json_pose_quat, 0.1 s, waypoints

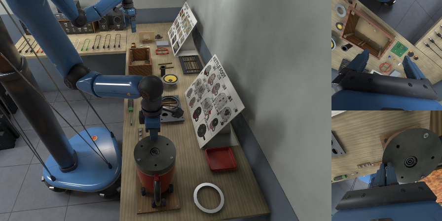R 370 -555 233, 0 0 -100, -34 -94 0, 8. L 520 309 270, 0 0 -100, -16 99 0, 94. Base. Camera 229 -1019 841, 27 66 -70, 93 -38 0
{"right": {"position": [0.370, -0.555, 0.233], "rotation": [0.002, -0.985, 0.175, 0.001], "gripper": 0.008}, "left": {"position": [0.520, 0.309, 0.270], "rotation": [0.000, 0.080, -0.997, 0.000], "gripper": 0.094}, "base": [0.000, 0.000, 0.000]}

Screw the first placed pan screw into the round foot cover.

{"right": {"position": [0.371, -0.555, 0.233], "rotation": [0.002, -0.981, 0.192, 0.000], "gripper": 0.000}, "left": {"position": [0.521, 0.309, 0.270], "rotation": [0.000, 0.076, -0.997, 0.000]}}
